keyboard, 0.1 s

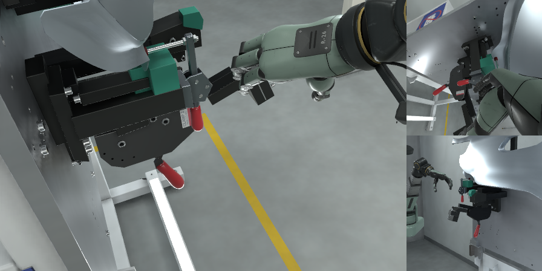R 73 331 448, -4 82 57, -98 -15 14, 81, tips 15 -1 125, 21 95 125, 4 96 125, -12 96 121. Camera 1701, -6 67 74, 100 9 0

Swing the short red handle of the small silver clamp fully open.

> a7 f6 s2 i3 q1 x5 thumb 0 6 1 index 0 -3 0 ring 0 -1 0
